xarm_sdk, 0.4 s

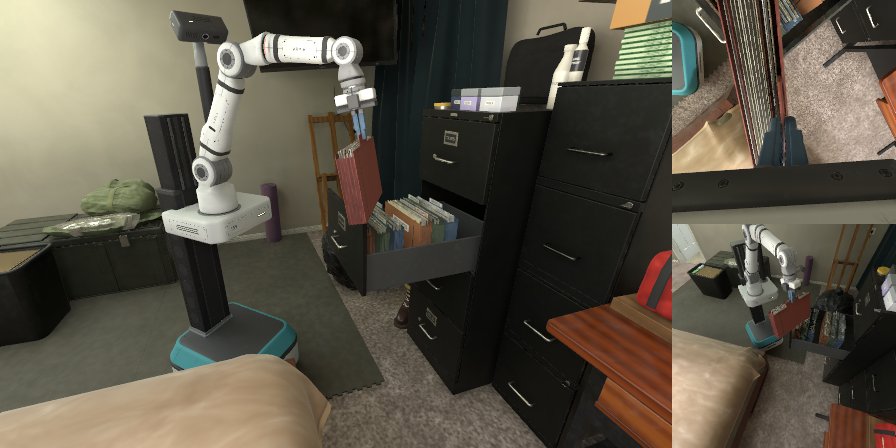R 652 62 542, 18 4 -98, 96 21 18, 3. Camera 1042 -816 655, -45 81 -38, 88 47 -3
arm.set_servo_cartesian([651.7, 62.5, 542.1, 169.4, -0.1, 102.5])
arm.set_gripper_position(21)

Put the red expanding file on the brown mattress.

arm.set_servo_cartesian([645.1, -45.8, 535.6, 167.7, 0.3, 87.5])
arm.set_gripper_position(0)
